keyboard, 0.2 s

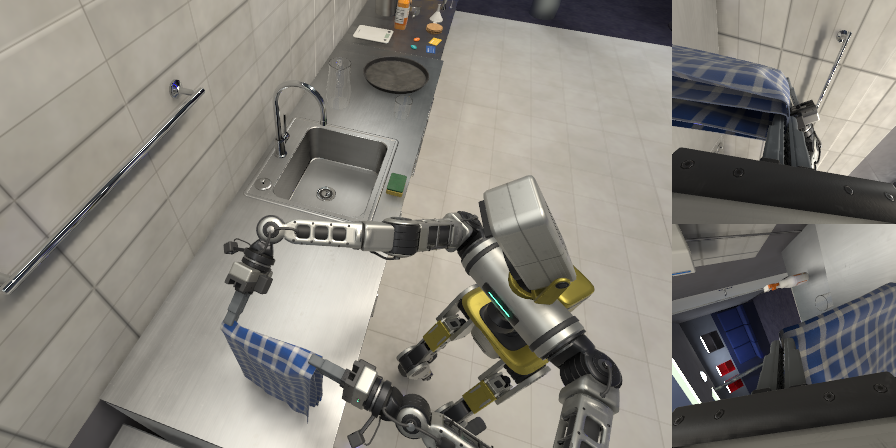R -196 772 355, -39 55 -74, 26 84 49, 4. L -14 774 266, -88 0 47, 0 -100 0, 3. Camera 1096, 3 78 63, 100 -3 0

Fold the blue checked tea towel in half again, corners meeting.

R> a10 r7 s15 k3 e1 j1 x4 L> a10 r8 s15 z3
